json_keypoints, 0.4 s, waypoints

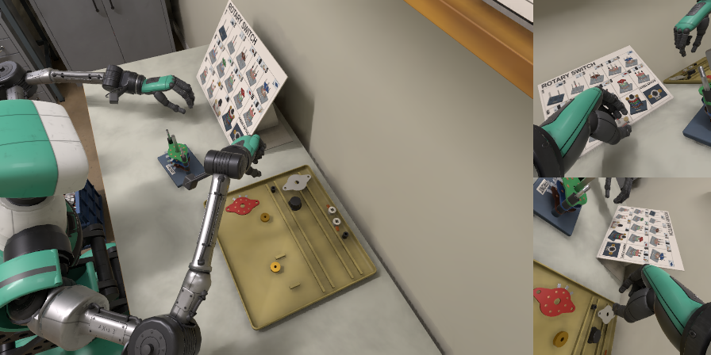R 651 -114 127, 48 -8 -88, 25 97 5, 12, tips 15 27 125, 15 66 125, 6 44 74, -10 40 66, -21 39 60. L 569 224 78, 50 -43 -75, -75 22 -63, 20, tips 15 -30 124, 21 -64 125, 4 -65 125, -12 -65 122, -27 -67 109. Base. Camera 432 -577 806, 27 51 -82, 89 -45 2
{"right": {"points": [593.5, -104.5, 232.4, 646.5, -130.0, 126.6, 654.7, -98.6, 128.1], "thumb": [15.0, 27.4, 124.6], "index": [15.4, 66.1, 125.2], "middle": [6.2, 43.7, 74.1], "ring": [-9.7, 40.4, 65.7], "little": [-21.4, 38.9, 59.7]}, "left": {"points": [508.9, 275.6, 167.8, 554.5, 228.2, 65.5, 584.2, 219.6, 90.4], "thumb": [14.8, -29.5, 124.3], "index": [21.0, -63.9, 125.2], "middle": [4.1, -64.6, 124.9], "ring": [-12.4, -65.0, 121.7], "little": [-27.4, -67.1, 109.3]}, "base": [0.0, 0.0, 0.000]}

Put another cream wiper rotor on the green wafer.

{"right": {"points": [700.2, -218.2, 184.8, 758.8, -234.0, 80.0, 761.5, -202.4, 81.5], "thumb": [15.1, 27.5, 124.6], "index": [15.4, 65.7, 125.1], "middle": [5.8, 43.2, 73.8], "ring": [-9.7, 40.5, 65.2], "little": [-21.6, 39.4, 59.5]}, "left": {"points": [508.9, 275.6, 167.9, 554.3, 228.2, 65.5, 584.2, 219.5, 90.6], "thumb": [14.8, -29.3, 124.3], "index": [21.0, -64.0, 125.3], "middle": [4.1, -64.1, 124.9], "ring": [-12.5, -65.2, 121.7]}, "base": [0.1, 0.0, 0.000]}
